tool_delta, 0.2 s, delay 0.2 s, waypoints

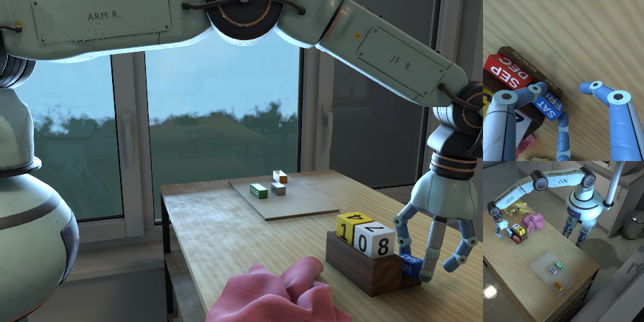R 296 313 586, -11 99 4, 55 9 -83, 59, tips 0 -38 147, 32 18 146, -33 19 147. Base. Camera 352, 0 24 97, 100 0 0

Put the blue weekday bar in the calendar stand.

R502502501500501512501t500500500i500500500m499500500 B500500500
